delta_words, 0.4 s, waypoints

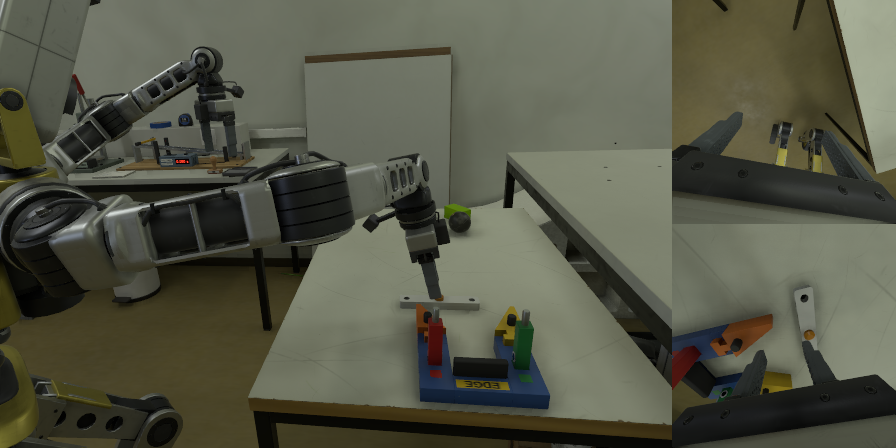R 154 376 685, 23 97 -3, 15 0 99, 50. L -302 178 1076, 0 100 0, 68 0 -73, 110. Base. Camera 1169, -2 35 94, 100 6 0

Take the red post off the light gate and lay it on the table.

R left 56 up 41 near 99 tipnear 4 tipright 25 L right 0 tipaway 0 B500500500
